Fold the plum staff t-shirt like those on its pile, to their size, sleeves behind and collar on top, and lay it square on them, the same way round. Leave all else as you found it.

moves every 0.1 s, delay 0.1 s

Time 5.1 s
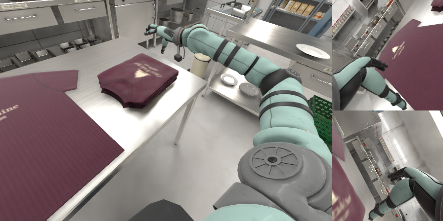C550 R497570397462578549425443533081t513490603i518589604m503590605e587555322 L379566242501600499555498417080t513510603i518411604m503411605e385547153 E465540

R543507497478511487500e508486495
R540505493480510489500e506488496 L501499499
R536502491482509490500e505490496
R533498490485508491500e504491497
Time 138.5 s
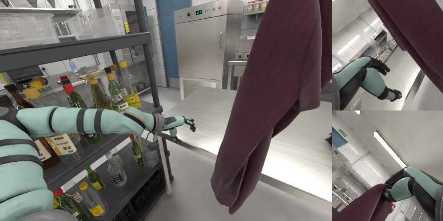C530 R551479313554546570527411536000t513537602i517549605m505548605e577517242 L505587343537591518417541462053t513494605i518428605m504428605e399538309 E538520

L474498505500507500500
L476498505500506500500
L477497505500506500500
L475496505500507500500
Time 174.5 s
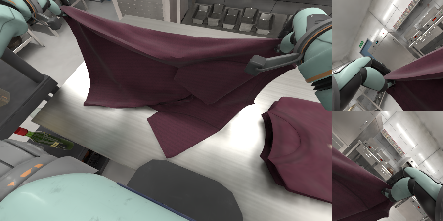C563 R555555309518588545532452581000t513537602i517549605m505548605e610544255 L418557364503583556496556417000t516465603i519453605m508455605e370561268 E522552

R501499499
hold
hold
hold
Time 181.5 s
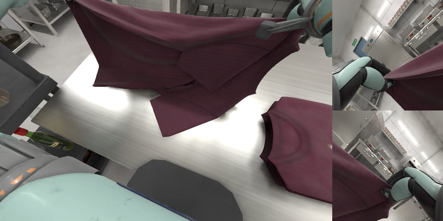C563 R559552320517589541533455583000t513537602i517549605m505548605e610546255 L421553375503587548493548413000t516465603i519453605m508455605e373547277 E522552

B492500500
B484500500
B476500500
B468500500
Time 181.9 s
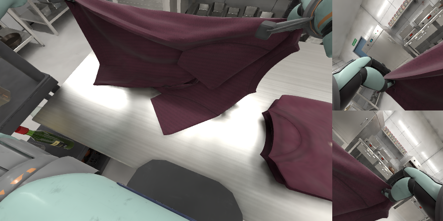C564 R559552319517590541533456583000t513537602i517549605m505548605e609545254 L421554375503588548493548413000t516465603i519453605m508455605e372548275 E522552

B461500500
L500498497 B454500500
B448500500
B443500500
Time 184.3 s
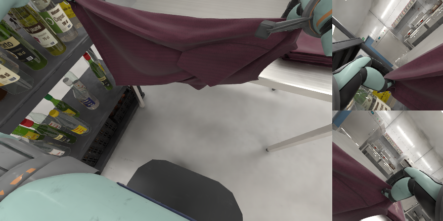C563 R559552320517590541533455583000t513537602i517549605m505548605e610546255 L421554376503588548493548413000t516465603i519453605m508455605e373547278 E522552

hold
hold
hold
hold
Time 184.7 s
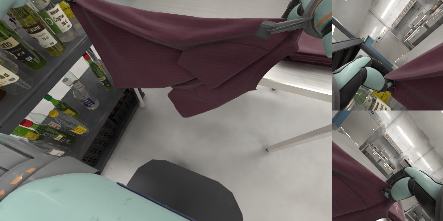C563 R559552320517589541533455583000t513537602i517549605m505548605e610545255 L421553375503587548493549413000t516465603i519453605m508455605e373548277 E522552

hold
hold
hold
hold
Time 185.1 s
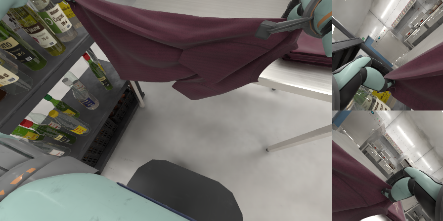C563 R559552320517589541533455583000t513537602i517549605m505548605e610546255 L421553375503588548493548413000t516465603i519453605m508455605e373547277 E522552

hold
hold
hold
hold
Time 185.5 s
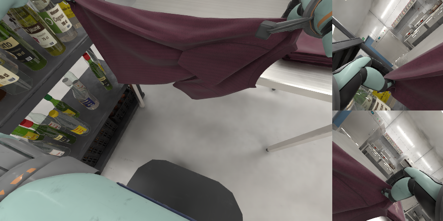C563 R559552320517589541533455583000t513537602i517549605m505548605e610546255 L421553375503587548493548413000t516465603i519453605m508455605e373548277 E522552

hold
hold
hold
hold
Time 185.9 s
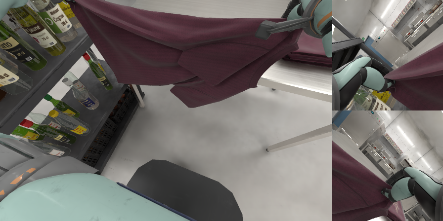C563 R559552320517589541533455583000t513537602i517549605m505548605e610546255 L421553375503587548493548413000t516465603i519453605m508455605e373548277 E522552

hold
hold
hold
hold
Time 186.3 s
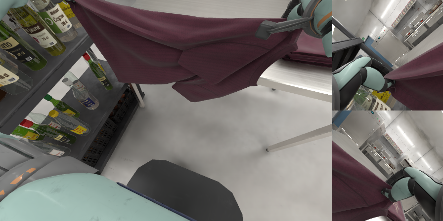C563 R559552320517589541533455583000t513537602i517549605m505548605e610546255 L421553375503587548493548413000t516465603i519453605m508455605e373548277 E522552

hold
hold
hold
hold
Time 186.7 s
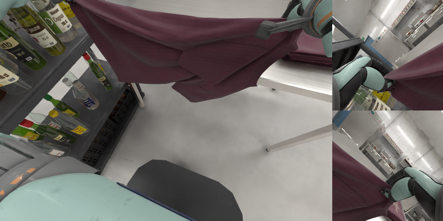C563 R559552320517589541533455583000t513537602i517549605m505548605e610546255 L421553375503587548493548413000t516465603i519453605m508455605e373548277 E522552

hold
hold
hold
hold
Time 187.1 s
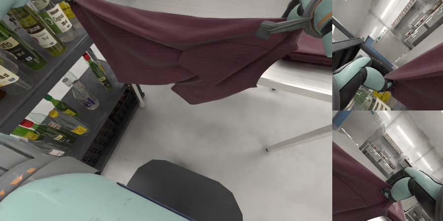C563 R559552320517589541533455583000t513537602i517549605m505548605e610546255 L421553375503587548493548413000t516465603i519453605m508455605e373548277 E522552

hold
hold
hold
hold
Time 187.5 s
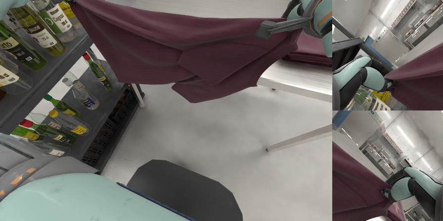C563 R559552320517589541533455583000t513537602i517549605m505548605e610546255 L421553375503587548493548413000t516465603i519453605m508455605e373548277 E522552

hold
hold
hold
hold
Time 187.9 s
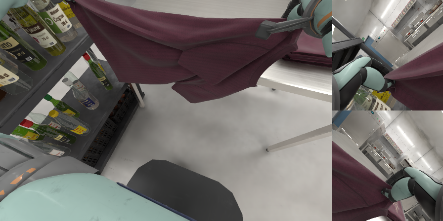C563 R559552320517589541533455583000t513537602i517549605m505548605e610546255 L421553375503587548493548413000t516465603i519453605m508455605e373548277 E522552

hold
hold
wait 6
R501505498 L501505498
R501512498499500501500 L501512499499500500500
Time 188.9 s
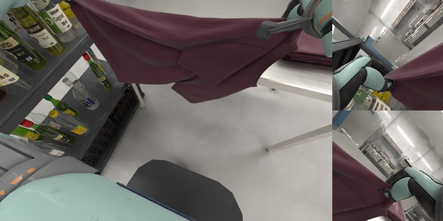C563 R559552320517589541533455583000t513537602i517549605m505548605e610546255 L421554375503587548493548413000t516465603i519453605m508455605e373548277 E522552

R501517498498500501500 L500516500498500500500
R501518499498500501500 L499518501498500500500
R500521499497500501500 L499520502497500500500
R501524499497500501500 L500521502497500500500
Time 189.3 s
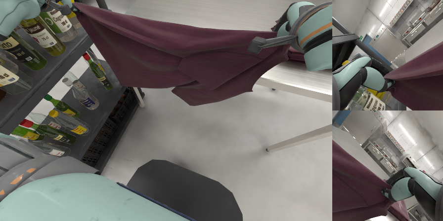C563 R559561320516591539534458584000t513537602i517549605m505548605e610550254 L421562376503589546493546411000t516466603i519453605m508455605e373550277 E522552

R501526499497500501500 L500523501498500501500
R501527499497500501500 L500524502497500501500
R500527499497500502500 L500525502497500500500
R500528500497500502500 L499526502497500500500
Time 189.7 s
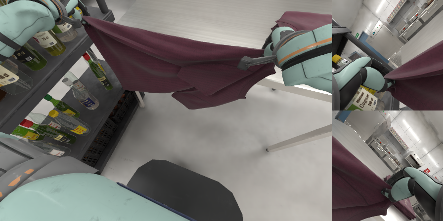C563 R559573320514593534534463586000t513537602i517549605m505548605e610557253 L421574378502591542493542409000t516466603i519453605m508455605e373552278 E522552

R501527500497500501500 L499526501497500500500
R501525500497500501500 L500525501497500500500
R500525499497500502500 L500524502497500500500
R500524498498500502500 L500523502498500500500
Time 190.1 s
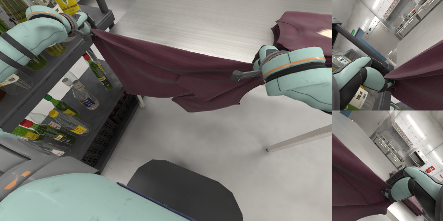C563 R559586321512595529535468588000t513537602i517549605m505548605e610565251 L420587379502593537493537407000t516466603i519453605m508455605e374557279 E522552

R500521498498500501500 L499520502498500500500
R501519498498500501500 L499518501498500500500
R501517499498500501500 L499515501498500501500
R501514499 L500512500
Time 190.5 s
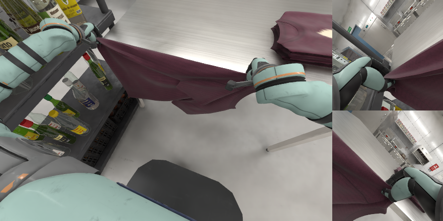C563 R559596320511596526536472589000t513537602i517549605m505548605e610570249 L420597380502594534493534406000t516466603i519453605m508455605e375562280 E522552

R502507499499500500500 L501506499
R501501498
hold
hold
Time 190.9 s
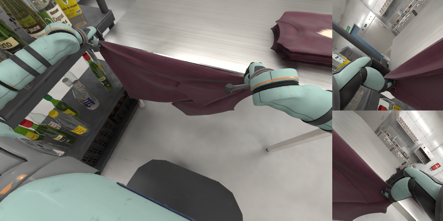C563 R559600320510596525536473589000t513537602i517549605m505548605e609572248 L420600381501594533492533406000t516466603i519453605m508455605e376564281 E522552

hold
hold
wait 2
R501499499 L501498503
R501500499 L503499508
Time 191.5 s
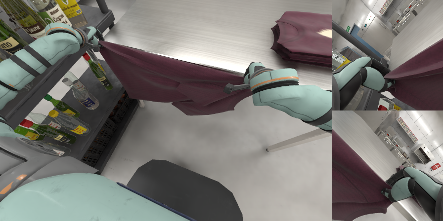C563 R559600320510596525536473589000t513537602i517549605m505548605e609572249 L420600381501594533492533406000t516466603i519453605m508455605e376564281 E522552

R501501499500500501500 L504500512500500499500
R501501499 L504501514
R501501499499500500500 L504500514
R501501499 L504499513500500500500
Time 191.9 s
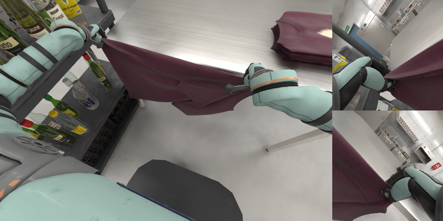C563 R559601321510596524536474590000t513537602i517549605m505548605e609573248 L422601387502594533493533406000t516466603i519453605m508455605e379567285 E522552

R500500499500500501500 L504499511
R500500499 L503500509
L502499504500500500500
L501497500
